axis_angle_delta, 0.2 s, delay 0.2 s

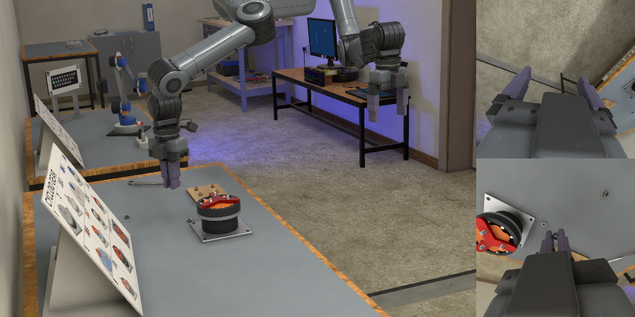R 308 -551 957, -1 0 -100, -90 -43 1, 12. L 539 -4 1080, 0 0 -100, 0 -100 0, 94. Base. Camera 1768 -1245 1488, -82 50 -28, 54 84 -7

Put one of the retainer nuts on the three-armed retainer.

right position: 8.2 4.8 1.1; rotation: 0.02 -0.02 1.00 14.7; gripper: 0.0
left position: 0.0 0.0 0.0; rotation: -0.99 0.15 0.03 0.1
base: 0.0 0.0 0.0
